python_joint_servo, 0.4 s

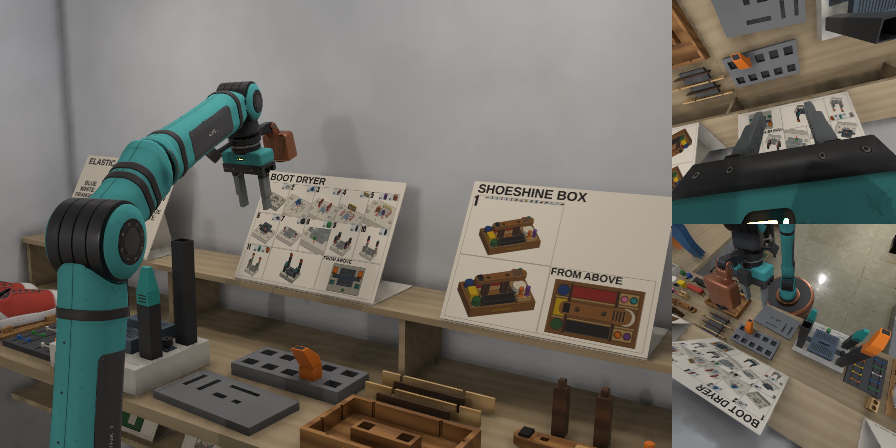R joints 2 5 70 -3 93 17, 723 -36 1192, 20 -7 -98, 33 94 0, 55. Camera -790 -626 1461, 95 25 -19, 26 -97 0
arm.servo_j([0.035, 0.087, 1.222, -0.059, 1.626, 0.291])
arm.gripper.move(0.055)

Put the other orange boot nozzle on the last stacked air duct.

arm.servo_j([0.174, 0.043, 1.345, -0.036, 1.547, 0.158])
